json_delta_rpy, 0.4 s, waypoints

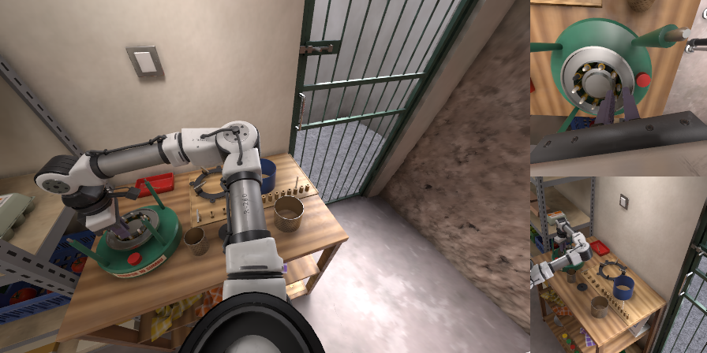R 586 351 146, 1 1 -100, -91 -42 -1, 15. Base. Camera 252 -13 616, 72 -12 -68, -16 -99 0

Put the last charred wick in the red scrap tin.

{"arm": {"position": {"x": 50.1, "y": -3.2, "z": 15.0}, "rotation": {"roll": -0.4, "pitch": 0.0, "yaw": 11.5}}, "base": {"forward": 0.1, "left": -0.1, "turn_left": 0.0}}
